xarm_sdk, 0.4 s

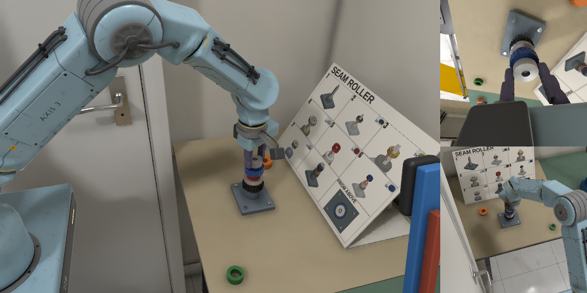R 613 114 135, 0 0 -100, 86 51 0, 37. Base. Camera 384 -504 668, 20 78 -60, 97 -24 0
arm.set_servo_cartesian([613.2, 114.3, 135.2, 179.9, 0.1, 120.5])
arm.set_gripper_position(434)
base.move(0.0, 0.0, 0.0)

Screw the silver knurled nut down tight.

arm.set_servo_cartesian([611.9, 119.7, 136.2, 180.0, 0.0, 103.4])
arm.set_gripper_position(0)
